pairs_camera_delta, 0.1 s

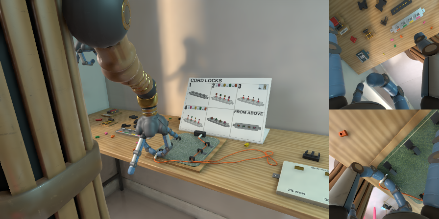R -32 185 837, 13 94 33, 81 9 -58, 11, tips 0 -15 162, 146 0 158, 0 15 163, -146 0 158. L -393 -201 1106, 8 96 27, 93 2 -36, 195, tips 0 110 179, 144 0 159, 0 -110 179, 26 0 114. Base. Camera 419, -8 -96 -27

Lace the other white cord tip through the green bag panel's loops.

R: position x=-1 y=-1 z=-1 thumb thumb_x=+0 thumb_y=+0 thumb_z=+0 index index_x=+0 index_y=+0 index_z=+0 ring ring_x=+0 ring_y=+0 ring_z=+0 | L: position x=+0 y=+0 z=+0 rotation rx=+0.1 ry=+0.0 rz=+0.0 thumb thumb_x=+0 thumb_y=+0 thumb_z=+0 index index_x=+2 index_y=+0 index_z=-1 ring ring_x=+0 ring_y=+0 ring_z=+0 | base forward=+0 left=+0 turn_left=+0.0
